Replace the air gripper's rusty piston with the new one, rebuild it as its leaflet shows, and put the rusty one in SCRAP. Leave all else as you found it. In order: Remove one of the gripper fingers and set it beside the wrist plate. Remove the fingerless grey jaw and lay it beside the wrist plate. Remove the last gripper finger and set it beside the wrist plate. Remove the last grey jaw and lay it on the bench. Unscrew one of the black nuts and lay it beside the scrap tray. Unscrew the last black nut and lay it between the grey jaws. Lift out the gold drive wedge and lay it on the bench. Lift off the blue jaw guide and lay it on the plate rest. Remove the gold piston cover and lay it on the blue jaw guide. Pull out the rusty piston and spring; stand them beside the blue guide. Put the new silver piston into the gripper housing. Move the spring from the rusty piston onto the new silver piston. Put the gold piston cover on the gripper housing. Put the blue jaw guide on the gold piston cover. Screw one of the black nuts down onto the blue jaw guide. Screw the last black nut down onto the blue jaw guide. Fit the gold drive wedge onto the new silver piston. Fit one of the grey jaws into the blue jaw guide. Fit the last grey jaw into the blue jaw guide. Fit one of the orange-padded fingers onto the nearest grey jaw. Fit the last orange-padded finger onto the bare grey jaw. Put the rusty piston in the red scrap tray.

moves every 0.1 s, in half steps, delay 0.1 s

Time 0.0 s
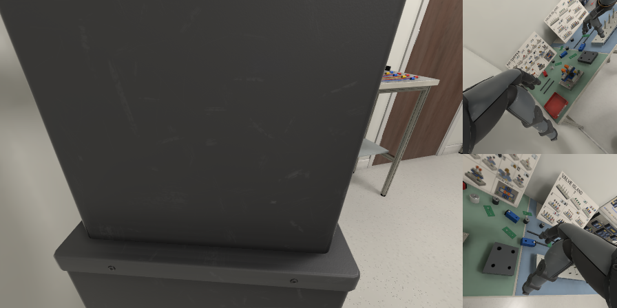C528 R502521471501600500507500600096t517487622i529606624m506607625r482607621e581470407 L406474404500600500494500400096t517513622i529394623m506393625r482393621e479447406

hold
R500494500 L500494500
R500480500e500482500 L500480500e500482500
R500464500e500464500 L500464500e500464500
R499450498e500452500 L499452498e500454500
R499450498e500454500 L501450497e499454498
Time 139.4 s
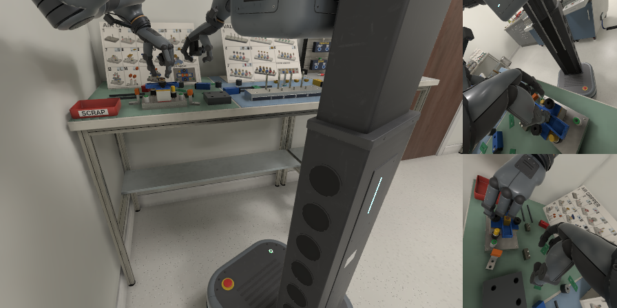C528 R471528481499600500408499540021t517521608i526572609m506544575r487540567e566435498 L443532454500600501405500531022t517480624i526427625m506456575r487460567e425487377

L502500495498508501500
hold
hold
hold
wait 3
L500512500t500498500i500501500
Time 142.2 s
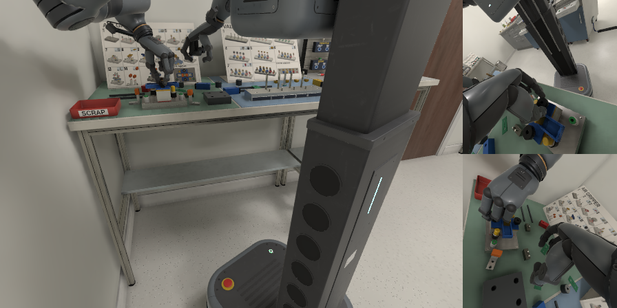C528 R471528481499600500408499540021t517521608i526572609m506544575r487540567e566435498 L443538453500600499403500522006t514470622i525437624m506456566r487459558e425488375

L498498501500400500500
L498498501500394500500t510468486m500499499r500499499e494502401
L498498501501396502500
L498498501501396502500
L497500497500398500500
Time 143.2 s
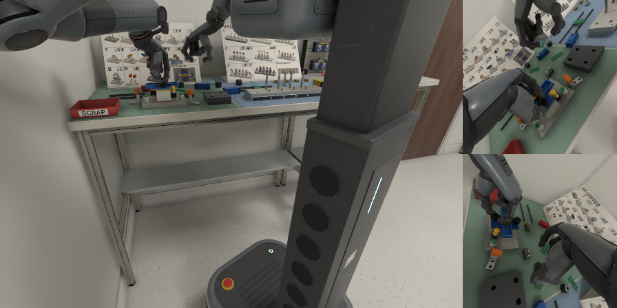C528 R471528481499600500408499540021t517521608i526572609m506544575r487540567e566435498 L443538453500600501498501400007t514469622i525437624m506455564r487458557e429495339

L499500498500496500500t511468486r500499500
hold
hold
Lt507475491i498525489
L499500498498506501500t502491498i499509498
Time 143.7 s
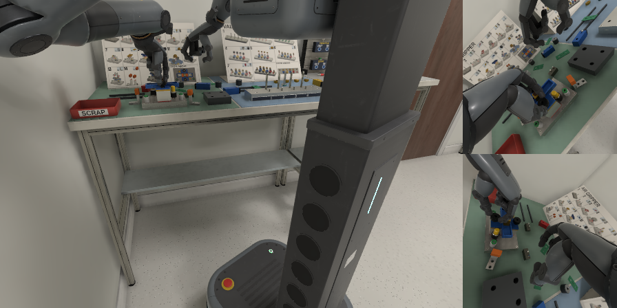C528 R471528481499600500408499540021t517521608i526572609m506544575r487540567e566435498 L443538453500600501500501400007t516470623i525436624m506455564r486457557e429495339

L499502498498542501500t499500500i500499500
L500502500500582500500t499501500
L498502501499600498500t499502499i500499499e472462542
L499500503501604497500t500503500i500499500
L502498504501604497500t500503500i500499500
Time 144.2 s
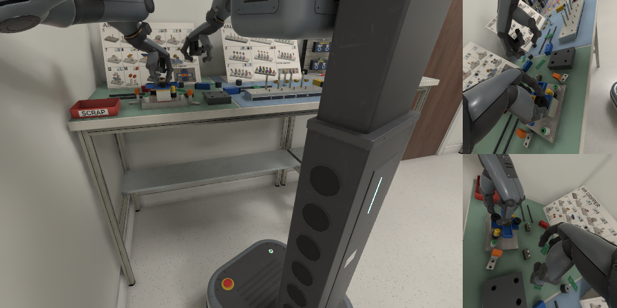C528 R471528481499600500408499540021t517521608i526572609m506544575r487540567e566435498 L442538453499600500437500422012t515472622i525432624m506455564r486457557e424488347

L503498503501606497500i500499500
L505498502499606498500
L505498502499606498500t502499501i500502500m500501511r500503510
L503500503500606500500t502497501i500503500
L503500503500598500500t502496501i500504501
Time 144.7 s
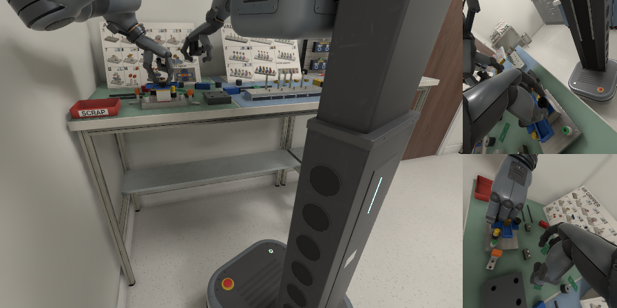C528 R471528481499600500408499540021t517521608i526572609m506544575r487540567e566435498 L443538454500600501400500507012t516473623i525433625m506456572r487460564e424488371

L504498500499564498500t501496500i500504500
L501498497497518499500i500503499
L498500496498462501500t500492497i499508497m500500498r500500498
L498500496499418503500t501486496i499512496m500500497r500500497
L498500496500400500500i499512496e488502408
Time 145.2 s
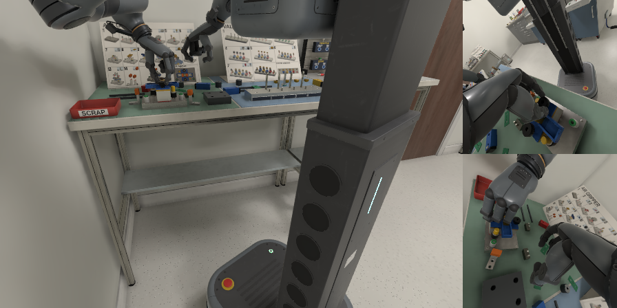C528 R471528481499600500408499540021t517521608i526572609m506544575r487540567e566435498 L443538454499600500400499505008t515470623i525435624m506456573r487460565e424488371

L498498496500396500500t503486496i499513496m500500497r500500497
L498498496500394500500m500500497r500500497
L498498496500396500500t505487496m500500497
L500498496500396500500m500500497r500500497
L500500496501396502500
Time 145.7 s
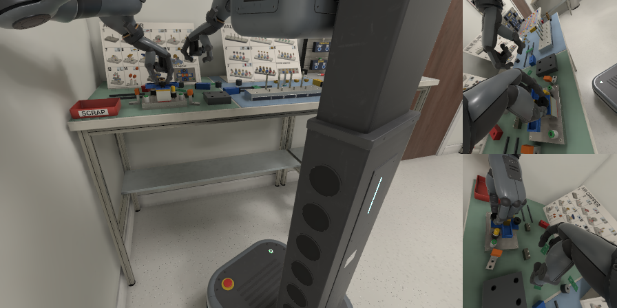C528 R471528481499600500408499540021t517521608i526572609m506544575r487540567e566435498 L442538453500600499439499421007t515469623i525435625m506456568r487460561e424487347

L502500495503396501500t505488497m500500497r500499497e522522443
L503498497503402501500t503491498i499510497r500500498
L503498497502436499500t501497499i500504499m500500501r500500501
L502500499502482499500t500501500i500499500
L503500501500538500500t500501500i500499500
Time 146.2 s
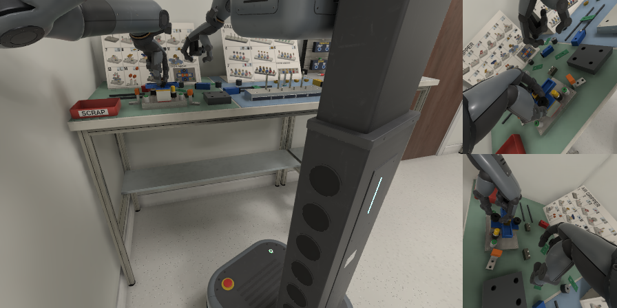C528 R471528481499600500408499540021t517521608i526572609m506544575r487540567e566435498 L442538453501600500498500400009t514470623i525434625m506456567r487460559e428492339

L501500502500582500500t500502500i500498500
L499500503500600500500t500502500i500498500
L499498503502604499500t500502500
R501500502 L502498504501606497500
L504496505501606497500t500501500
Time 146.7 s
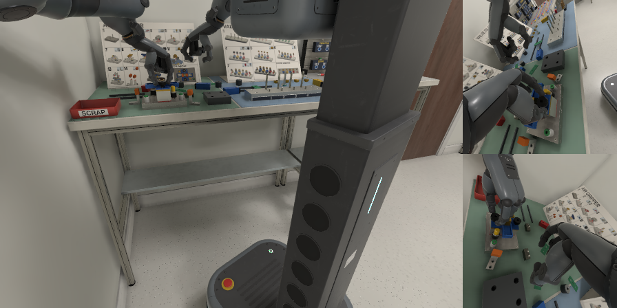C528 R471528481499600500408499540021t517521608i526572609m506544575r487540567e566435498 L442538453499600500423499436013t515473623i526431625m506456568r487459560e422485351

L504498505501606497500t501502500m500500502r500500502
L503498503499606498500t502498501i500503500m500500507r500500507
L505500502500604500500t502497501i499505500
R499500498 L504498500500598500500
L502500499498564501500t501500500i500505500
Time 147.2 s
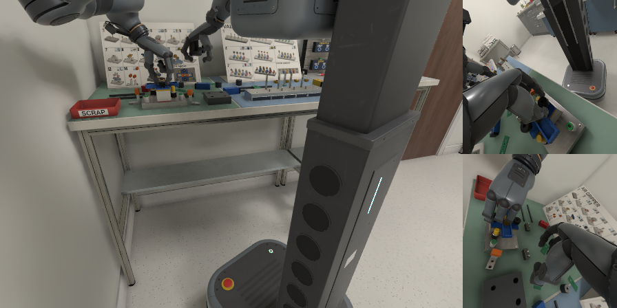C528 R471528481499600500408499540021t517521608i526572609m506544575r487540567e566435498 L443538454500600501401500517011t516472624i525434625m506456574r487460566e423486371

L502500499498518501500t500495499i500504499
L499500498498462501500t500490497i499509497m500500498r500500497
L497500497498418501500t500488497i499509497m500500497
L497498497500400500500t501491498i500506498r500500497
L498498496500396500500t503491498i499508498m500500497r500500497e492496402
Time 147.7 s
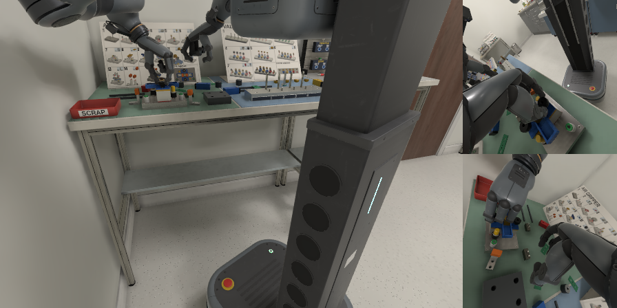C528 R471528481499600500408499540021t517521608i526572609m506544575r487540567e566435498 L443538453500600500401500486008t514470623i525435625m506456572r487459564e423487366

L499498498500394500500t504490497i499510497m500500497r500500497
L499498498500396500500t504489497i499512496m500500497r500500497
L500500496500396500500t504488497i499513496m500500497r500500497
L500500496501396502500t504487497i499513496m500500497
L500500496501398502500m500500497r500499497
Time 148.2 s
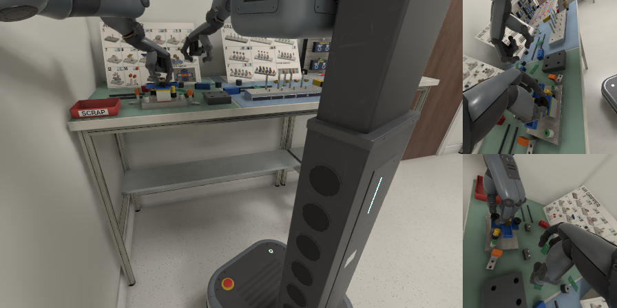C528 R471528481499600500408499540021t517521608i526572609m506544575r487540567e566435498 L442538453500600499455499411008t515469623i525435625m506456568r487459559e423484344

L503500497503404501500m500500497e526540463
L501498497503438501500
L502498499502474499500t504487496m500499498r500499499
hold
hold
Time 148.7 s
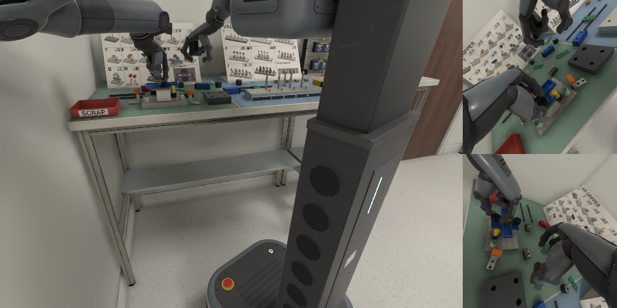C528 R471528481499600500408499540021t517521608i526572609m506544575r487540567e566435498 L442538453501600500500500400008t515469623i525435625m506455564r486458557e427490339

Lt504490497i499511496
L502500499498506501500t502496499i500504499
L500500500498540501500t500501500i500499500
L500500500500578500500t500501500i500499500
R501500502 L501500502500596500500t500502500i500499500
L499498503502598499500t500502500i500498500
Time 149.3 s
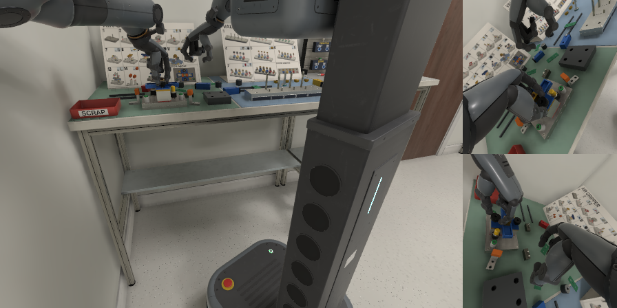C528 R471528481499600500408499540021t517521608i526572609m506544575r487540567e566435498 L443538453499600499463499407011t515471623i525433625m506455564r486458557e423483344

L500498504501600497500t500503500i500497500
L502498504501604497500
L503498503499606498500t500503500i500499500m500501501r500501501
L504498500499606498500t502499500i500502500m500501511r500502510
L504498500499606498500t502495500i500505500m500501511
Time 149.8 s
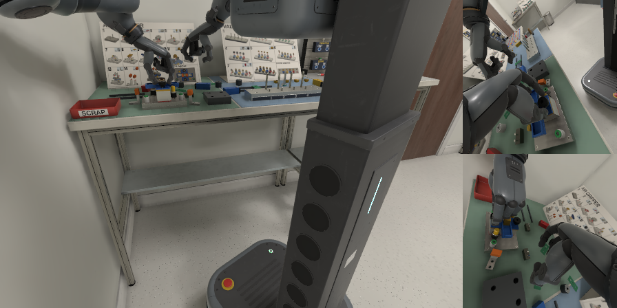C528 R471528481499600500408499540021t517521608i526572609m506544575r487540567e566435498 L443538453500600501403500476015t515475623i526430625m506455565r487458558e422484365

L503500501500600500500t502495500
L503500501498570501500i500505500
Lt500501500i500502500
L499500498498472501500t500495498i500506498m500500499r500500499
L499500498498424501500t500489497i499511496m500500497r500500497
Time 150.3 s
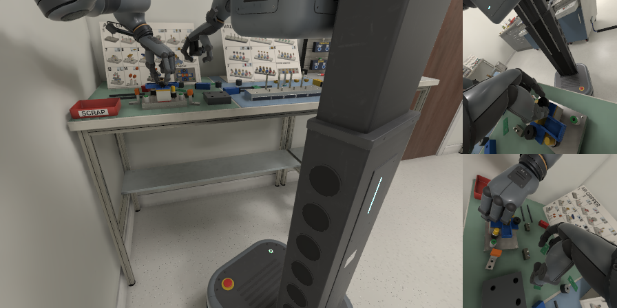C528 R471528482499600500408499540021t517521608i526572609m506544575r487540567e566435498 L443538454500600500405500532011t517473624i525434625m506456575r487460567e424484376

L497500497498402501500t501485496i499513496
L497498497500396500500m500500497r500500497e489494401
L498498496501396502500m500500497r500500497
L499498498501396502500t504488497i499513496m500500497r500500497
L498500496500396500500m500500497r500500497
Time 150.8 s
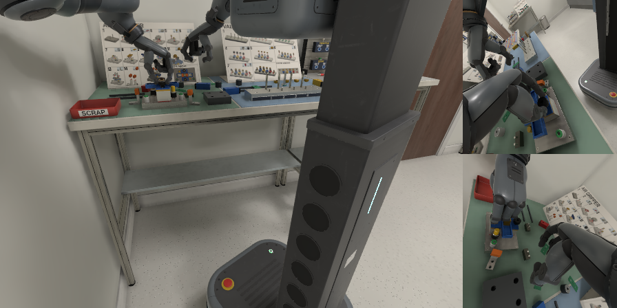C528 R471528481499600500408499540021t517521608i526572609m506544575r487540567e566435498 L442538453500600500412499453008t515470623i525435625m506456571r487460563e422484357

R499500498 L498500496500400500500m500500497r500500497
L500500496500400500500e524530443
L503500497501398502500t504489497i499512496m500500498r500499498e534562458
L501500497503424501500t502495499i500505499m500500499r500499500
Lt500501500i500499500m500500501r500500501
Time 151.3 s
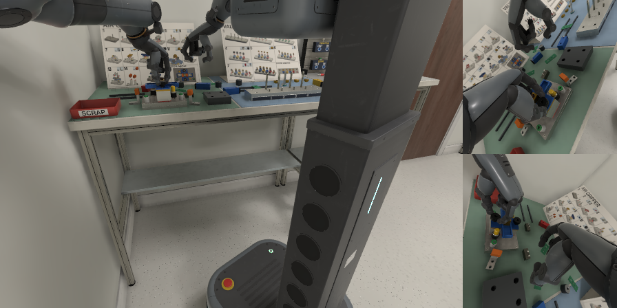C528 R471528481499600500408499540021t517521608i526572609m506544575r487540567e566435498 L443538453500600500492500400008t515470623i525435625m506456566r487459558e427491339

L502500499501522502500i500499500
L500502500498568501500t500502500i500499500
L496502502498594501500t500502500i500499500
L497498503500602500500t500503500i500498500e480478551
L502498504501604497500
